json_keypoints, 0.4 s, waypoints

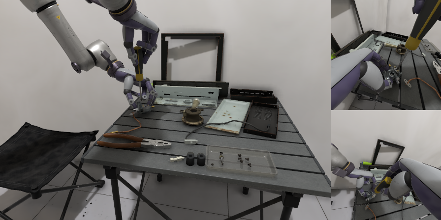R 568 23 191, 11 22 -97, 99 2 11, 14, tips 13 35 136, 24 68 138, 6 63 138, -11 28 71. L 602 62 23, -30 -55 -78, -88 48 0, 31, tips 17 -29 136, 24 -73 137, 5 -79 137, -11 -28 70. Camera 145 -487 320, 66 63 -40, 69 -72 -1
{"right": {"points": [555.0, -2.9, 307.7, 550.8, 22.9, 189.4, 584.7, 23.6, 193.2], "thumb": [12.5, 35.2, 136.2], "index": [24.0, 68.2, 138.0], "middle": [5.5, 63.4, 137.8], "ring": [-11.0, 27.6, 70.6]}, "left": {"points": [637.8, 128.1, 116.6, 579.5, 74.5, 23.0, 624.0, 50.3, 22.9], "thumb": [16.6, -28.7, 136.3], "index": [24.5, -73.3, 136.6], "middle": [5.5, -78.5, 137.1], "ring": [-11.0, -28.0, 70.4]}}

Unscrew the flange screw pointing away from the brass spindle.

{"right": {"points": [544.5, 4.0, 307.2, 560.7, 30.0, 190.8, 576.0, 16.7, 191.7], "thumb": [16.2, 55.5, 129.3], "index": [23.0, 50.2, 131.5], "middle": [5.5, 61.2, 136.3], "ring": [-10.9, 27.4, 70.8]}, "left": {"points": [636.1, 127.0, 111.5, 584.1, 69.5, 18.3, 614.9, 52.6, 18.2], "thumb": [13.1, -50.3, 130.3], "index": [25.5, -68.8, 136.1], "middle": [4.5, -62.1, 131.1], "ring": [-11.0, -28.5, 70.6]}}
